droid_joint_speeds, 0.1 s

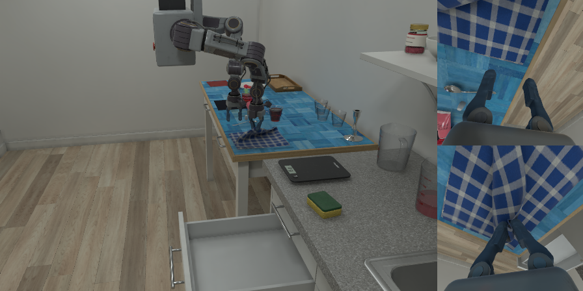R joints 77 11 59 80 55 7 -70, 350 -95 922, -1 0 -100, 77 -64 -1, 2. L joints 92 -12 36 96 36 3 -72, 272 31 931, 0 0 -100, -100 -5 0, 44. Torso joints 688. Base. Camera -44 -1637 1546, 13 90 -41, 99 -15 -1

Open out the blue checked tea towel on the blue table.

[-0.01, 0.01, 0.00, -0.05, -0.03, -0.04, -0.02, 1.00, -0.11, 0.04, 0.09, -0.09, 0.11, 0.03, -0.10, 0.38, 0.005, 0.000, 0.000, 0.00]
